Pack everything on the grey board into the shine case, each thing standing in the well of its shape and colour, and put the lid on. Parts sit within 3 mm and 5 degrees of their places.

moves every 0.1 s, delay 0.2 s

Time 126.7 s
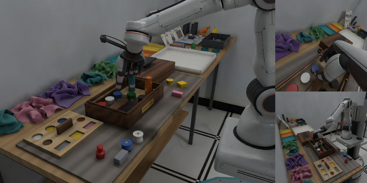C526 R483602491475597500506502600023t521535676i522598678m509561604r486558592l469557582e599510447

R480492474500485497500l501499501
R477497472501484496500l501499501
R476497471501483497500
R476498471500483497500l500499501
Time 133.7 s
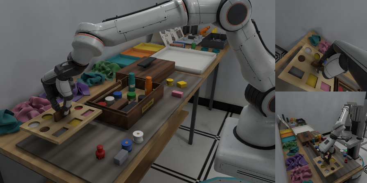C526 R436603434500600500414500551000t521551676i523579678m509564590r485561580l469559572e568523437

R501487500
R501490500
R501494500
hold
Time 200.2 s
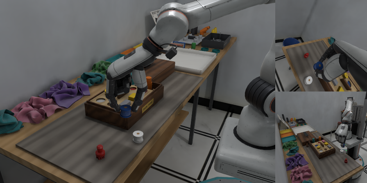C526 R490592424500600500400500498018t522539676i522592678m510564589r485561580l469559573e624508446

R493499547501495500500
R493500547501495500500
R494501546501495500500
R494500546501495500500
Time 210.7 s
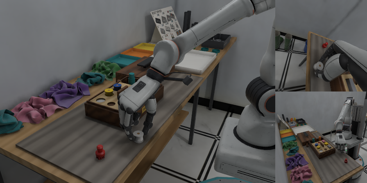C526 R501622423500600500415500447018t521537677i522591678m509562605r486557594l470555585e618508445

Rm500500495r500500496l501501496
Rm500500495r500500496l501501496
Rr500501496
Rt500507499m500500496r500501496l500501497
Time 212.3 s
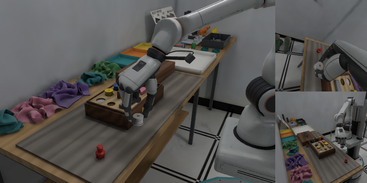C526 R499598425499600500414500448018t522539677i522591678m510564589r486560580l469560572e626508445

R472491532500507499500
R471497534500508500500
R471499536501508501500
R470500537501508501500
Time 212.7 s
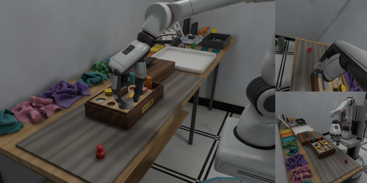C526 R487594439501600500409500458018t522539677i522591678m510564589r486560580l469560572e617508445

R471500536500508501500
R471500536500508501500
R471500535501508501500
R471501533501508501500
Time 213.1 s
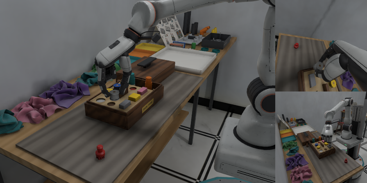C526 R476594452501600499405500467018t522539677i522591678m510564589r486560580l469560572e605509447

R475505530501507501500
R481511525501506501500
R489516515501504501500
R495518507
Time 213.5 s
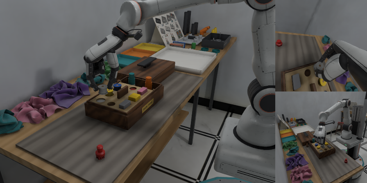C526 R464598466501600499402501478018t522539677i522591678m510564589r486560580l469560572e594511451

R500515502
R502510501
hold
R501500500
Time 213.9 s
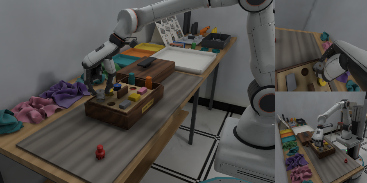C526 R464603467501600500402501479018t522539677i522591678m510564589r486560580l469560572e591512452

hold
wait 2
R501501501
R501503502
R501504502
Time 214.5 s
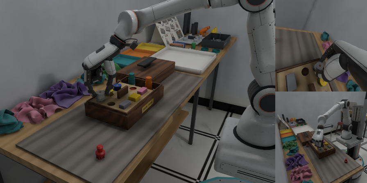C526 R463604467500600500402500479018t522539677i522591678m510564589r486560580l469560572e591512452

R501503502
R501502501
hold
R501500500
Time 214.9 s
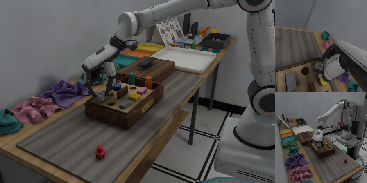C526 R463606468501600500402501479018t522539677i522591678m510564589r486560580l469560572e591513452

R501500500
R501501500
hold
R501500500
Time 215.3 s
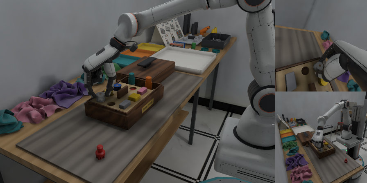C526 R463606468501600500402501479018t522539677i522591678m510564589r486560580l469560572e591513452

R501500501
R502501501
R502501501
R501501500
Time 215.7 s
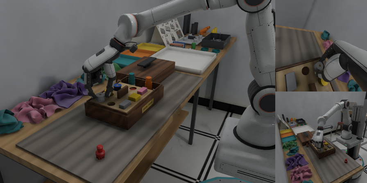C526 R463607468501600500402501479018t522539677i522591678m510564589r486560580l469560572e590513453

hold
R501500500
R501500500
hold
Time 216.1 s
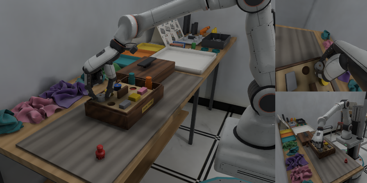C526 R463608468501600500402501479018t522539677i522591678m510564589r486560580l469560572e590513453

R501500500
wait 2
Rt500504499i500496499
Rt500499500i500499500
Ri500501500
Rt500498500i500502500
Rt500498500i500503500
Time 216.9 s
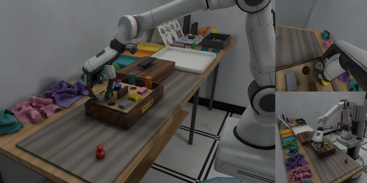C526 R463608468501600500402501479020t522537677i522592679m510564589r486560580l469560572e590513453

Rt500497500i500503500
Ri500504500
Rt500499500i500504500
Ri500504500
Rt500501500
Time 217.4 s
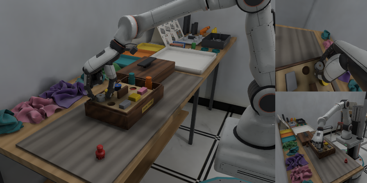C526 R463608468501600500402500479025t521534677i522597678m510564589r486560580l469560572e590513453

hold
Ri500499500
hold
Ri500498500
hold
R501497500
R501493500
R501487500i500501500m500499505r500498503l500499502
R501481500m499498510r500497509l501497508
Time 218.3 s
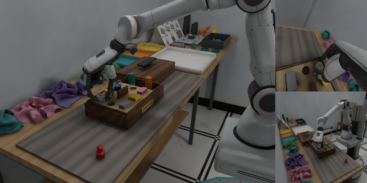C526 R463607468501600500402500479024t522535677i522597678m510564589r486560580l469560572e590513453

R502477495500502500500m499497511r499499507l500498505
R503476486500504500500m499499509r500499504l501497505
R504481473500507500500m500501506r500500503l501498504
R505491461500510500500m500500503
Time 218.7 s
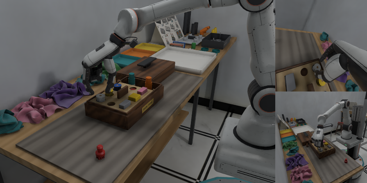C526 R464598465500600500402500482023t522535677i522598678m509560601r486558587l469556578e594512451

R507499454501512500500m500501503r500500503
R508501452501513500500r500500503l500500502
R507501453500513500500t500501500i500498500r500499504l500501503
R507501453500513500500t500505499i500494499m500500499r500500501l500501501
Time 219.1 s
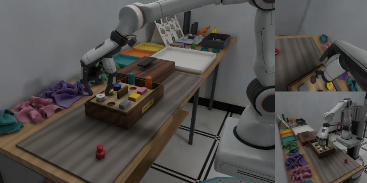C526 R466597449500600500400500497023t522535677i522598678m509561604r486558591l470555582e601510446

R507501453500512500500t500502500i500497500m500500501r500500501l500500501
R507501454500512500500t500502499i500497499m500500501
R506501454500513500500t500505499i500495499m500500498r500500498l501500498
R506501453500513500500t499499500i499499500m500501500r500500501l501500500
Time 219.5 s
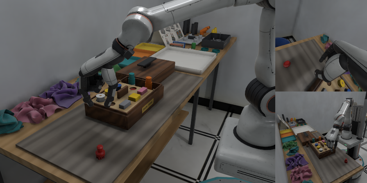C526 R469597426500600501402500519019t522538676i522595678m509561605r486557593l469555584e602509442

R506505456500512500500t500502500i500497500m500500499r500500499l501501499
R506509460499511500500t500504500i500495499m500500496r500500496l500501497
R504517470499508500500t500499501i499501500m500500501r500500501l500500501
R502525483500504500500
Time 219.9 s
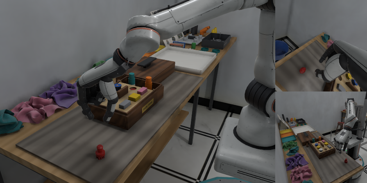C526 R472599409500600501406499535016t521540676i522592678m509562604r486557592l470556583e598511436

R502530495i499505501r500500503
R502527500499500499500t500499500
R501520501
R501516501
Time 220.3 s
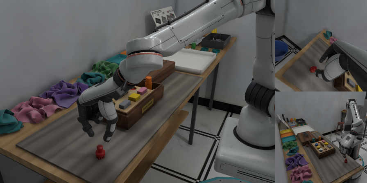C526 R473610402500600501409500540018t521539677i521594678m509562605r486557594l470555584e593512433

R501512500
R501509500
R501505501
R501502501
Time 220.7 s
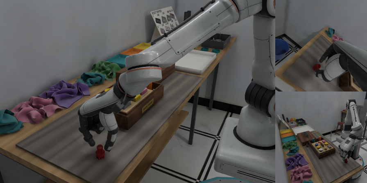C526 R473617402501600500409500540018t521539677i521594678m509562605r486557594l470555584e591513432

hold
hold
Rt500505500i500495500
hold
Rt500505500i500494500
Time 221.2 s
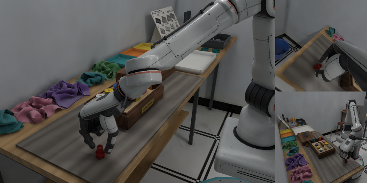C526 R473618402501600500409500541015t521541677i521592678m509562605r486557594l470555584e591513432

Rt500504500i501494500
Rt500504500i501494500
Rt500504500i501494500
Rt500504500i501494500
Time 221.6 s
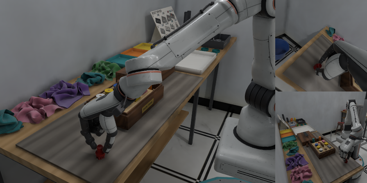C526 R473618402501600500409500540007t522546677i522586678m509562605r486557594l470555584e591513432

Rt500502499i500497499
Rt500506498i500494497m500500496r500500497l500501497
Rr500500496l501500496
Rt500508498i501493498m500500495r500500496l501501496
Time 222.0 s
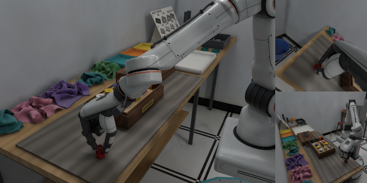C526 R473618402501600500409500541005t521547677i522583678m509562603r486557592l470556583e591513432

Rm500500495r500500496l501501496
Rr500500496
Rm500500496r500501496l500500497
Rm500500496r500501496l500500497
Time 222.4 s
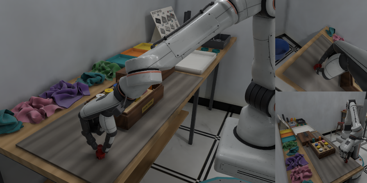C526 R473618402501600500409500541004t521547676i522583678m509562598r486557587l470557578e591513432

R501497501
R501493501m500500496r499501497l500501498
R501487500
R501481500
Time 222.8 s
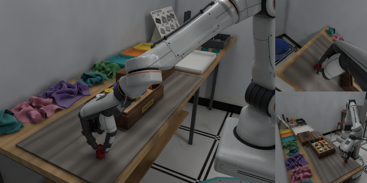C526 R473617402501600500409500540005t521547677i522583678m509563594r486558583l470557575e591513432

R501472500t501507498m500501499r500502499l500501499
R501465501
R501459501
R502455503
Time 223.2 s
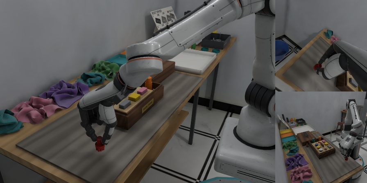C526 R473606402500600500409500541005t521547676i522583678m510564592r486560582l469559574e595512434

R504458512500502500500
R507468526500504500500
R510481538500505499500
R511492544500506499500
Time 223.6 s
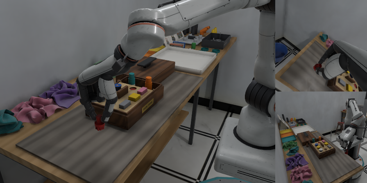C526 R475588410500600500410500544005t521547676i522583678m510564592r486560582l469559574e601510437

R512498546500507500500
R513500547501507500500
R513500548501507500500
R513500547501507499500
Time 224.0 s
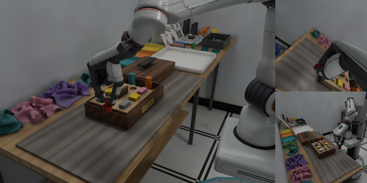C526 R479587427500600499414500551005t521547676i522583678m510564592r486560582l469559574e609508442

R513500547501507499500
R513499547501507500500
R513500547501507500500
R513500547501507500500
